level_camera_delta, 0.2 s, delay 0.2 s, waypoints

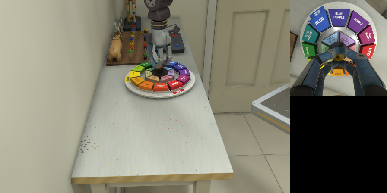R 34 479 981, 0 100 0, 54 1 -84, 0, tips 20 -2 144, 18 4 145, -18 3 144, -18 -5 145. Base. Camera 550, -2 54 84, 100 5 0

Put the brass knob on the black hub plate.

R500502500499544500500t498513493i500480489m500483490r500519490 B500500500
